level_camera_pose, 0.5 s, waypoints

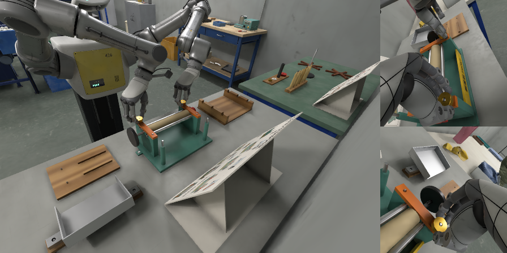R -170 422 570, 0 100 0, -51 0 -86, 21, tips 15 29 134, 26 68 135, 7 66 135, -11 44 64. L -6 424 715, 1 100 0, 51 -1 86, 21, tips 15 -28 134, 26 -64 135, 7 -67 136, -11 -44 63. Base. Camera 554, 4 62 78, 100 -7 0
R458606392500600500449500414021t500500500i500500500m500500500r500500500 L498606429501600500551499586021t500500500i500500500m500500500r500500500 B500500500

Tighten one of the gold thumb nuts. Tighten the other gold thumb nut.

R458606392500600500400500507007t501516496i498492497m500493497r500501497 L498606429500600500600500494006t500483496i498508497m500511496r500498497
